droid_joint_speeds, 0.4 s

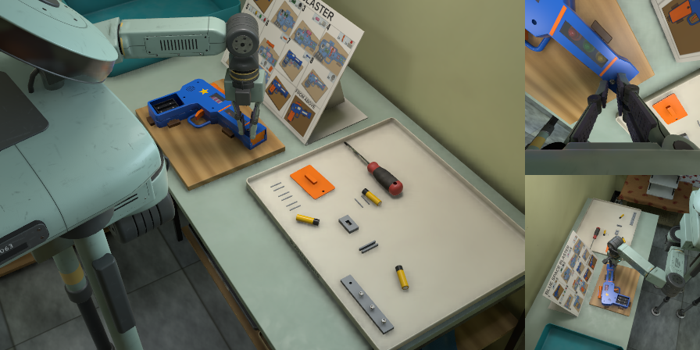R joints -87 108 79 121 69 89 -82, 590 149 76, 0 0 -100, 71 -70 0, 14. Torso joints 555. Base. Camera -41 -734 1004, 43 56 -71, 78 -62 -3

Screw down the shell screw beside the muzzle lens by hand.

[0.03, 0.05, 0.04, -0.03, -0.02, -0.05, -1.88, 1.00, 0.002, 0.000, 0.000, 0.000]
